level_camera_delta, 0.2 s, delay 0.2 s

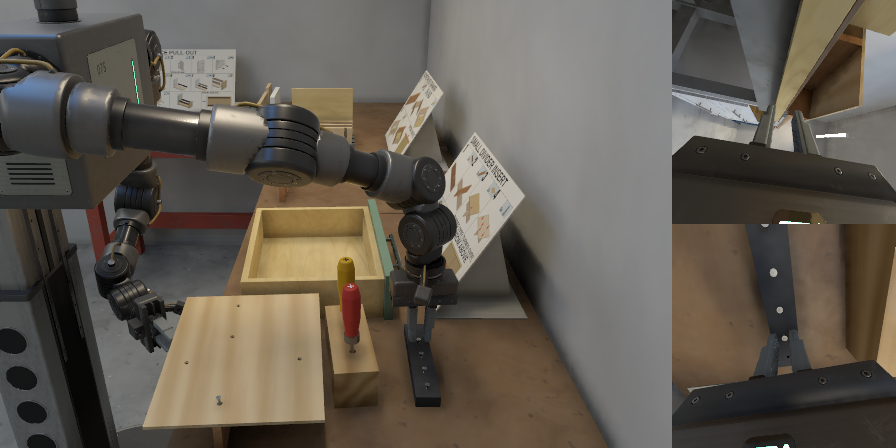R 150 606 834, 0 100 0, -100 0 -6, 16. L -319 680 903, 66 0 -75, 0 -100 -1, 24. Base. Camera 1469, 0 42 91, 100 0 0

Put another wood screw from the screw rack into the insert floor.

R500506500 L500500500 B500500500
